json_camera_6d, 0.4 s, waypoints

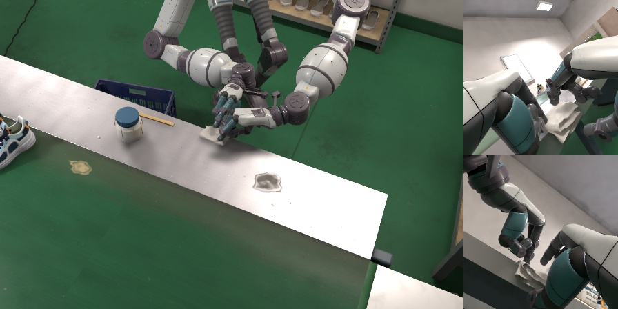R -41 -95 1558, -39 91 -13, -15 -21 -97, 36, tips 21 19 153, 22 97 155, 9 54 92. L -27 -53 1510, -67 61 43, 66 23 72, 0, tips 30 -54 100, 26 -60 154, 8 -54 93. Camera 1997, 4 -60 -80
{"right": {"position": [-0.041, -0.095, 1.558], "rotation": [0.907, 0.360, -0.219, -0.150, -0.208, -0.966], "gripper": 0.036, "thumb": [0.021, 0.019, 0.153], "index": [0.022, 0.097, 0.155], "middle": [0.009, 0.054, 0.092]}, "left": {"position": [-0.027, -0.053, 1.510], "rotation": [-0.338, -0.762, 0.553, 0.659, 0.228, 0.716], "gripper": 0.000, "thumb": [0.030, -0.054, 0.100], "index": [0.026, -0.060, 0.154], "middle": [0.008, -0.054, 0.093]}}

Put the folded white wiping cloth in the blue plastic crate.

{"right": {"position": [-0.051, -0.075, 1.550], "rotation": [0.907, 0.360, -0.217, -0.146, -0.216, -0.965], "gripper": 0.036, "thumb": [0.021, 0.019, 0.153], "index": [0.022, 0.097, 0.155], "middle": [0.009, 0.054, 0.092]}, "left": {"position": [-0.027, -0.053, 1.510], "rotation": [-0.345, -0.760, 0.550, 0.658, 0.222, 0.720], "gripper": 0.000, "thumb": [0.030, -0.055, 0.100], "index": [0.026, -0.059, 0.154], "middle": [0.009, -0.054, 0.093]}}
